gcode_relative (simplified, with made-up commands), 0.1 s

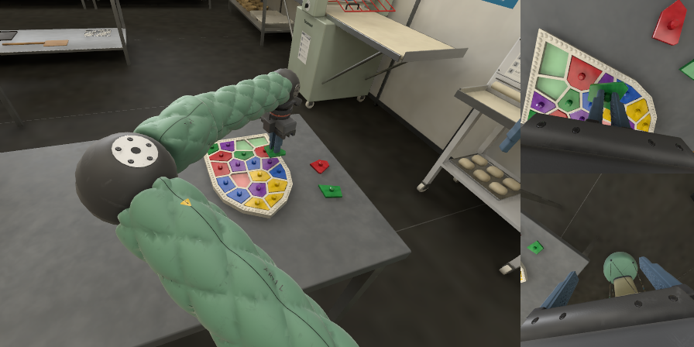R 638 68 307, 0 0 -100, 0 -100 0, 110. L 735 628 79, 0 -1 -100, -63 -78 1, 13. Base. Camera 58 520 615, 70 15 -69, 28 -96 8

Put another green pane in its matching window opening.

T2 G91 G1 X7.9 Y19.7 Z-1.6 A0.0 B0.0 C-3.0 S8.0
